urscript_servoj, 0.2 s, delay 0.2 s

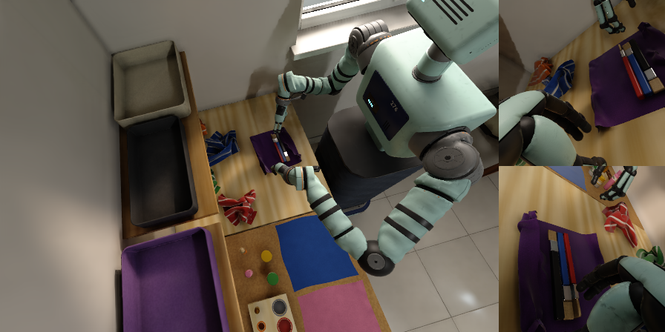R joints 0 16 2 130 82 -120 9, 334 -212 69, -6 -4 -100, 64 77 -7, 52, tips 12 7 105, 18 71 105, 3 71 106. L joints 55 46 -64 114 70 -64 35, 415 36 98, 0 0 -100, -49 87 0, 30, tips 13 -18 105, 18 -60 106, 3 -61 105. Torso joints 273. Base. Camera 568 332 955, -4 -40 -92, -96 25 -7
servoj([0.0018, 0.2819, 0.0333, 2.2656, 1.4242, -2.0882, 0.1577]) # right
rq_move(91) # right
set_thumb([0.012, 0.007, 0.105]) # right
set_index([0.018, 0.071, 0.105]) # right
set_middle([0.003, 0.071, 0.106]) # right
servoj([0.9653, 0.7968, -1.1229, 1.9934, 1.2219, -1.1098, 0.6169]) # left
rq_move(159) # left
set_thumb([0.013, -0.018, 0.105]) # left
set_index([0.018, -0.060, 0.106]) # left
set_middle([0.003, -0.061, 0.105]) # left
set_torso([0.273])
set_base([0.000, 0.000, 0.0000])

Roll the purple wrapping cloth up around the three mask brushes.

servoj([0.0113, 0.2188, 0.1523, 2.2219, 1.6537, -2.2396, -0.0636]) # right
rq_move(92) # right
set_thumb([0.013, 0.007, 0.105]) # right
set_middle([0.003, 0.072, 0.106]) # right
servoj([0.9641, 0.7960, -1.1235, 1.9914, 1.2209, -1.1083, 0.6152]) # left
rq_move(160) # left
set_base([0.000, 0.000, -0.0002])
